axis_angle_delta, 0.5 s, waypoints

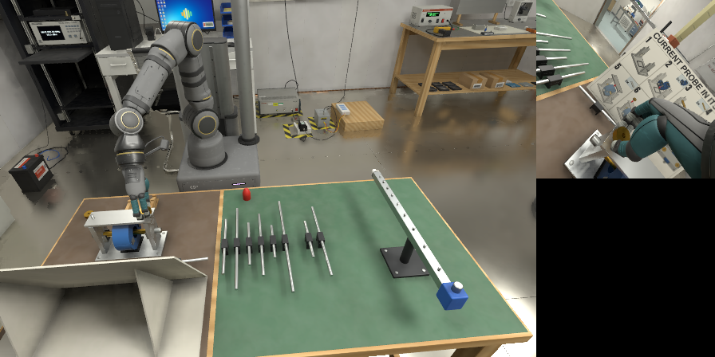R 443 -107 134, -1 1 -100, 100 8 -1, 20, tips 12 23 104, 18 55 105, 3 56 105. Base. Camera 1022 159 637, -80 5 -60, 9 100 -2

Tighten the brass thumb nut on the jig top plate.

position: 0.3 0.0 0.2; rotation: -0.01 -0.01 -1.00 62.8; gripper: 0.6; thumb: 0.3 0.9 -0.2; index: 0.0 -0.5 -0.2; middle: 0.1 -0.4 -0.1
base: 0.0 0.0 0.0
